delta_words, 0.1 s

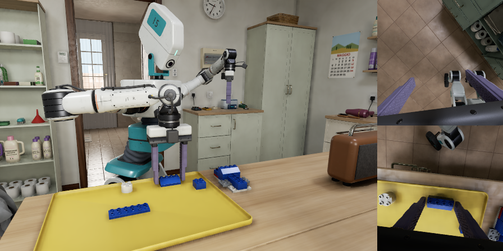R -58 291 676, 0 100 0, 94 0 35, 73. L 232 98 1343, 0 100 -1, -17 -1 -99, 128. Base. Camera 315, 0 18 98, 100 -1 0

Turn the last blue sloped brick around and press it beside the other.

R right 0 tipaway 0 close 40 L right 0 B500500500
